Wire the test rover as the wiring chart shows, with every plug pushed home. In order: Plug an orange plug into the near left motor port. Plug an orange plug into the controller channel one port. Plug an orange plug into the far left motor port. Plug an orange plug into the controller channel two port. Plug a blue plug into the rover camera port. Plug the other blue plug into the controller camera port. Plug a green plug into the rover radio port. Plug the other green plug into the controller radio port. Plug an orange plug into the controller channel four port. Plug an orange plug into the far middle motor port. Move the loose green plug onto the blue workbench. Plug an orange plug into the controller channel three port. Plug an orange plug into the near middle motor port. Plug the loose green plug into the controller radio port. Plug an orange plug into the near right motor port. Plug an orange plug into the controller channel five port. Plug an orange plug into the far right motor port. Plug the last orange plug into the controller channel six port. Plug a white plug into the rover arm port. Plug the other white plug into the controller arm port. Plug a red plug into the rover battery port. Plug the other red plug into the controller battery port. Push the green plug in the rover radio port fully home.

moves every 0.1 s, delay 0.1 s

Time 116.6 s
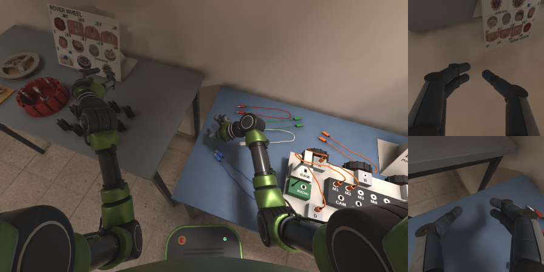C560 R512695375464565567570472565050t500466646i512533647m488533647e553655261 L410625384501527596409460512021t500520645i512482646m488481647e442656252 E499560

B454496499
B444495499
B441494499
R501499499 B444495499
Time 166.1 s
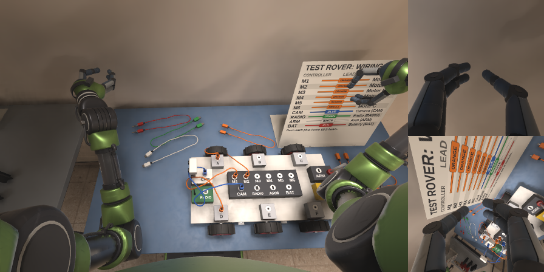C560 R622621360476589538541545421025t500478645i512520647m488520646e595639282 L410624385501527596409460512021t500520645i512482646m488481647e441656253 E499560

hold
hold
hold
L509507499499502497500t500502500i500498500m500498500
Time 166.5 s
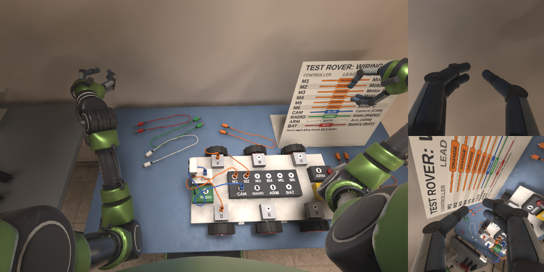C560 R622621360476589539541545421025t500478645i512520647m488520646e596639283 L410624385501527596409460512021t500520645i512482646m488481647e441656254 E499560

L520515499497504492500t500510500i500489500m500490500
L536527499495506485500t500514500i500486500m500486500
L546536499493507477500i500488500
L553540500491506470500
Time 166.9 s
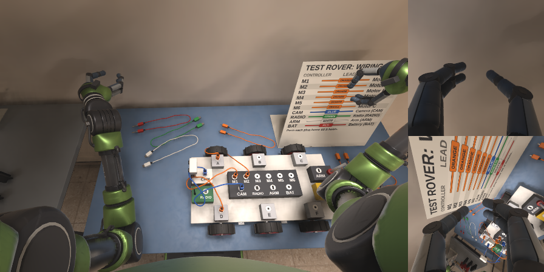C560 R622621360476589538541545421025t500478645i512520647m488520646e596639283 L417630385507529595406469517041t500530646i512472646m488472647e442657252 E499560

L554540500489505465500
L550537500488503463500
L545535499486501462500
L540531498485499462500
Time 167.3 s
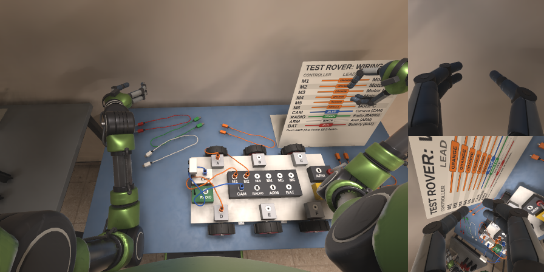C560 R622621360476589538541545421025t500478645i512520647m488520646e596639283 L435643385524534591403508523049t500534645i512467646m488467647e443657251 E499560

L537528497484497463500
L534526497482495464500
L532524498480494465500
L530523499479494466500
